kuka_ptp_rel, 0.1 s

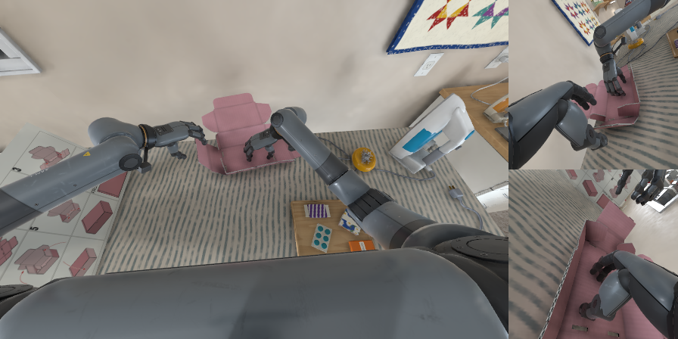R joints 27 20 -29 85 61 -76 -55, 548 -62 923, 1 0 -100, 6 100 0, 59, tips 17 10 123, 27 88 124, 6 83 124, -16 84 121. L joints 14 76 -34 130 67 -32 -4, 499 168 1067, 19 -18 -97, -58 78 -25, 63, tips 17 -10 124, 27 -88 125, 6 -90 125, -16 -89 121. Torso joints 813. Base. Head -5 59. Camera 112 -5 1552, 51 -4 -86, -8 -100 0

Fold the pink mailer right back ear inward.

R: PTP_REL {A1 0.03, A2 0.00, A3 0.02, A4 -0.05, A5 0.04, A6 -0.01, A7 -0.04}
R: GRIP(56.9)
L: PTP_REL {A1 -3.30, A2 -4.79, A3 0.35, A4 0.99, A5 -11.20, A6 -2.49, A7 7.05}
L: GRIP(39.4)
L: SET_thumb({thumb_x -0.1, thumb_y -3.8, thumb_z -0.1})
L: SET_index({index_x -0.3, index_y 3.2, index_z 0.0})
L: SET_middle({middle_x 0.0, middle_y 3.8, middle_z 0.0})
L: SET_ring({ring_x 0.3, ring_y 3.9, ring_z 0.0})
